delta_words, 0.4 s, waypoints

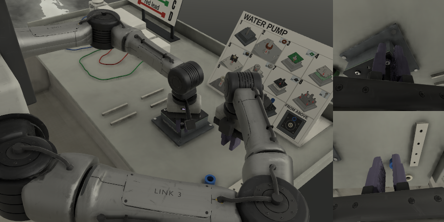R 180 579 580, 0 100 -1, 70 0 -72, 15. L 57 626 692, 0 100 1, -100 0 7, 12. Base. Camera 687, 1 64 77, 100 -1 0

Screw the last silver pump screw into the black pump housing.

R right 2 up 1 ccw 1 L right 8 up 2 away 14 tipaway 0 close 2 B500500499
